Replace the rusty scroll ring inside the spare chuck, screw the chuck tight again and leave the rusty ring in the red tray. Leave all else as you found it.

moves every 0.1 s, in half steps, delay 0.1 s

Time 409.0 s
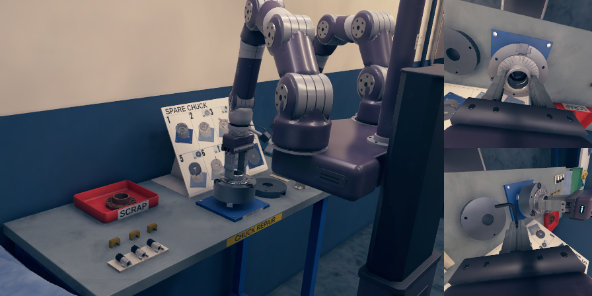C517 R545617618452571448452429448004e586514620 L517626586500600500433500426050e525504561

hold
hold
hold
hold
hold
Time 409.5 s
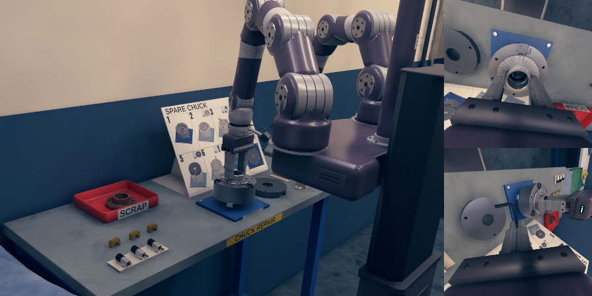C517 R545617618452571448452429448004e586514620 L517626586500600500433500426050e525504561

hold
hold
hold
hold
hold
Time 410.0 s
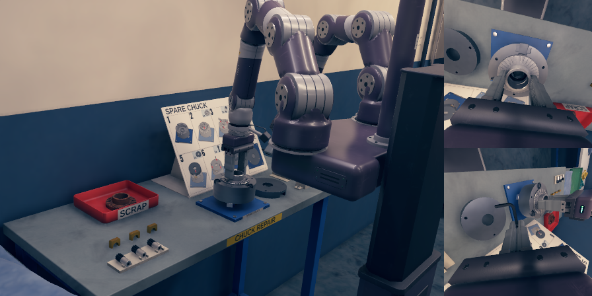C517 R545617618452571448452429448004e586514620 L517626586500600500433500426050e525504561

hold
hold
hold
hold
hold
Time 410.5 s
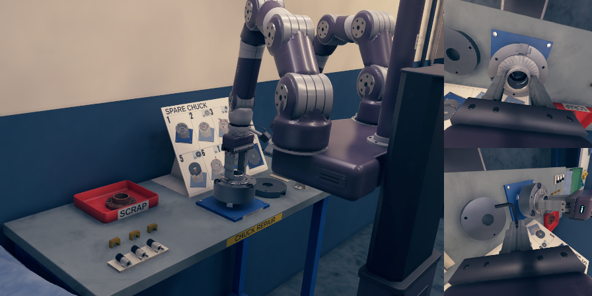C517 R545617618452571448452429448004e586514620 L517626586500600500433500426050e525504561

hold
hold
hold
hold
hold
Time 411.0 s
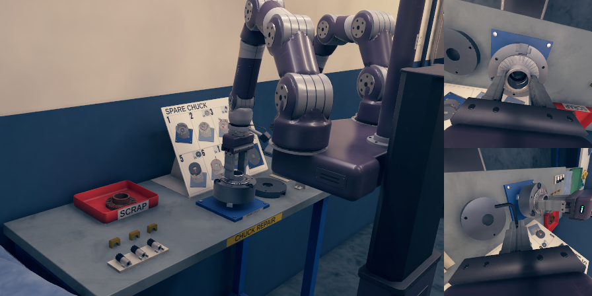C517 R545617618452571448452429448004e586514620 L517626586500600500433500426050e525504561

hold
hold
hold
hold
hold
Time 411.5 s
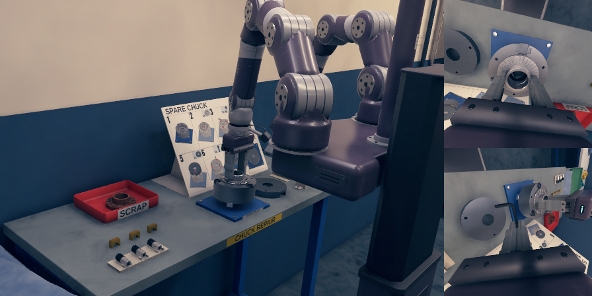C517 R545617618452571448452429448004e586514620 L517626586500600500433500426050e525504561

hold
hold
hold
hold
hold
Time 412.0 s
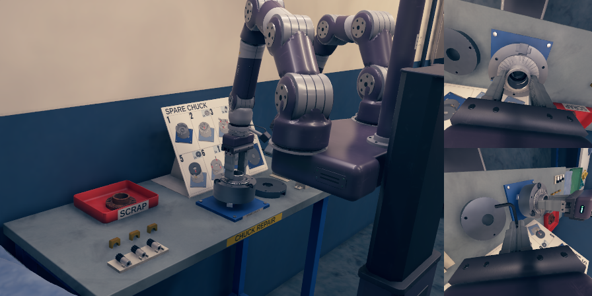C517 R545617618452571448452429448004e586514620 L517626586500600500433500426050e525504561

hold
hold
hold
hold
hold
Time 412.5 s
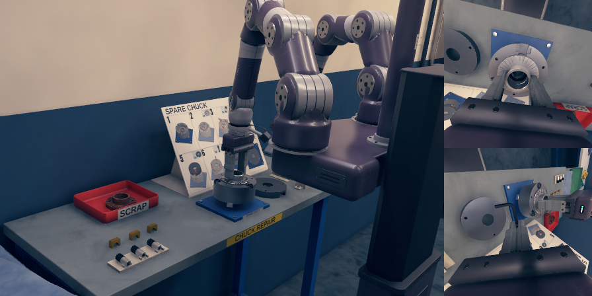C517 R545617618452571448452429448004e586514620 L517626586500600500433500426050e525504561

hold
hold
hold
hold
hold
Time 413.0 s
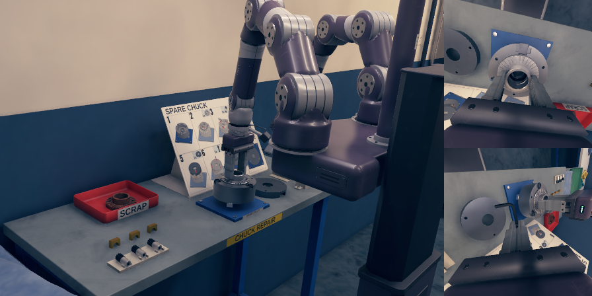C517 R545617618452571448452429448004e586514620 L517626586500600500433500426050e525504561

hold
hold
hold
hold
hold
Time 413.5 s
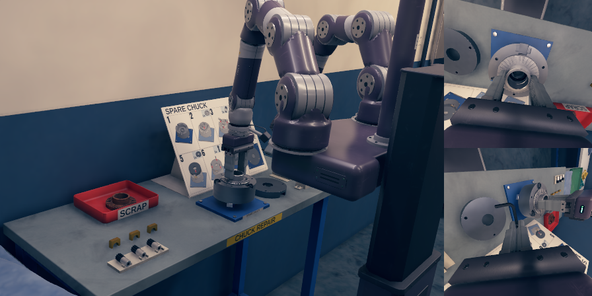C517 R545617618452571448452429448004e586514620 L517626586500600500433500426050e525504561

hold
hold
hold
hold
hold
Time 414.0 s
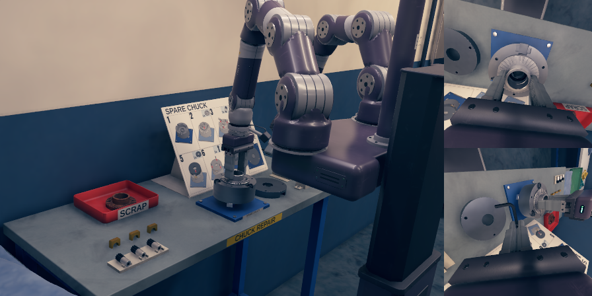C517 R545617618452571448452429448004e586514620 L517626586500600500433500426050e525504561

hold
hold
hold
hold
hold
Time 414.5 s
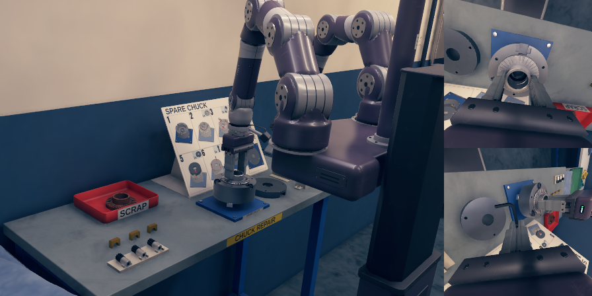C517 R545617618452571448452429448004e586514620 L517626586500600500433500426050e525504561

hold
hold
hold
hold
hold
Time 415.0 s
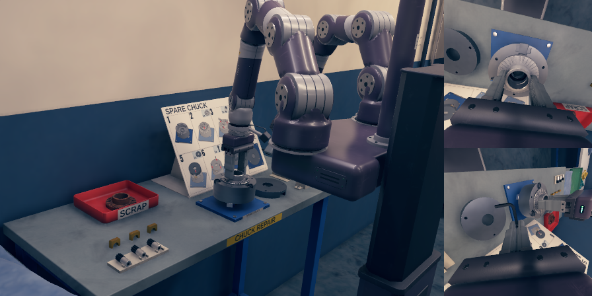C517 R545617618452571448452429448004e586514620 L517626586500600500433500426050e525504561

hold
hold
hold
hold
hold
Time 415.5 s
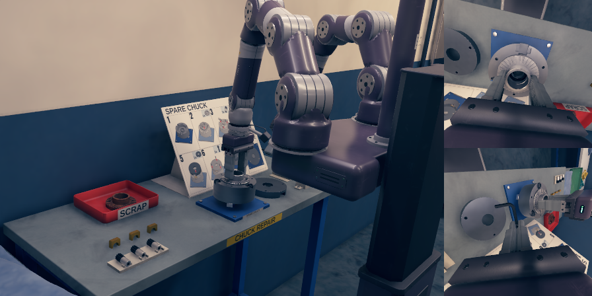C517 R545617618452571448452429448004e586514620 L517626586500600500433500426050e525504561

hold
hold
hold
hold
hold
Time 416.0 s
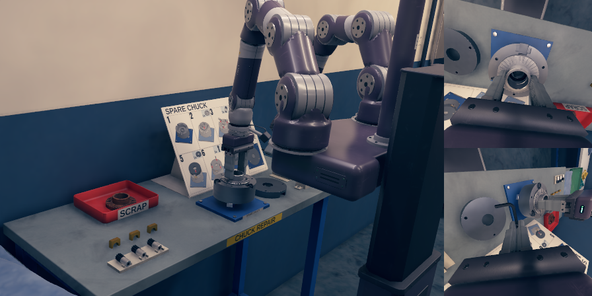C517 R545617618452571448452429448004e586514620 L517626586500600500433500426050e525504561

hold
hold
hold
hold
hold
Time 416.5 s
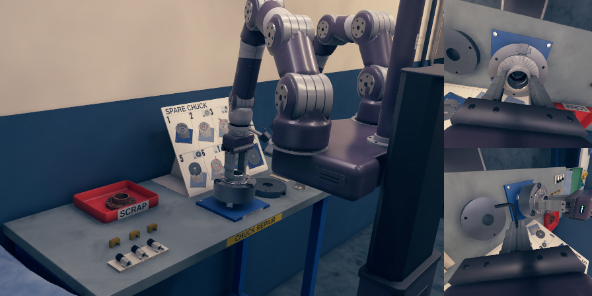C517 R545617618452571448452429448004e586514620 L517626586500600500433500426050e525504561

L500496497
L499498499
L499500499
L501500499
L501500499
